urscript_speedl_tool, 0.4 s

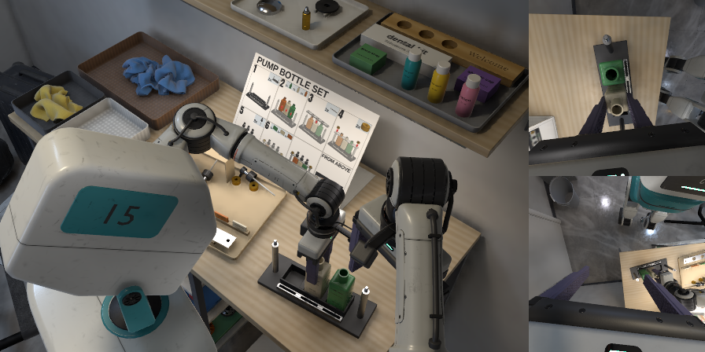R 173 757 432, 0 100 0, -54 0 84, 128. L 107 1114 705, 0 100 0, -54 0 -84, 45. Base. Camera 1226, -1 74 67, 100 1 0

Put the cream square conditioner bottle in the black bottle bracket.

speedl(in_tool([0.000, 0.000, 0.000, 0.00, 0.00, 0.00]), a=5) # right
rq_move(0) # right
speedl(in_tool([0.002, 0.000, 0.000, 0.00, 0.01, 0.00]), a=5) # left
rq_move(132) # left
set_base([0.000, 0.000, 0.000])
